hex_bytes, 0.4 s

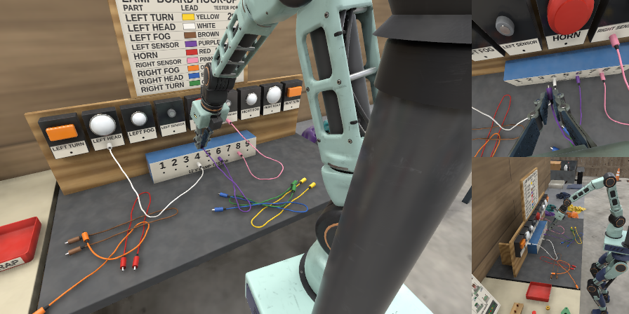R -123 379 729, -28 87 40, 81 0 58, 13. Base. Camera 558, -1 52 86, 100 1 0

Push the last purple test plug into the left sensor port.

B805EA8C974B811957FFF800800800
